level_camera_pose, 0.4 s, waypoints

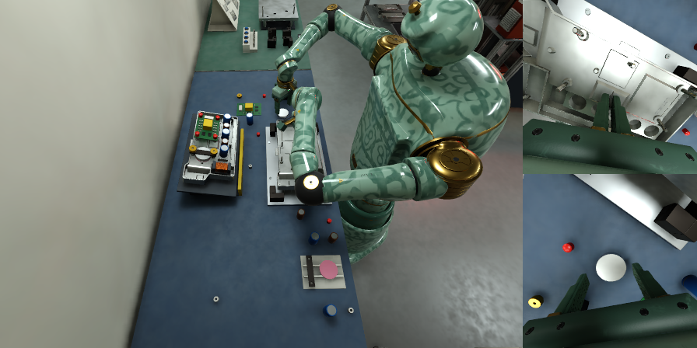R 91 774 873, 1 100 -1, -70 0 -71, 72. L 133 718 604, 0 100 0, -22 0 98, 6. Base. Camera 819, -1 84 55, 100 1 0
R523693468501600499430500429072 L533679401500600500478500598006 B500500500

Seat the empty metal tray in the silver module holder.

L533681401500600499478500597000
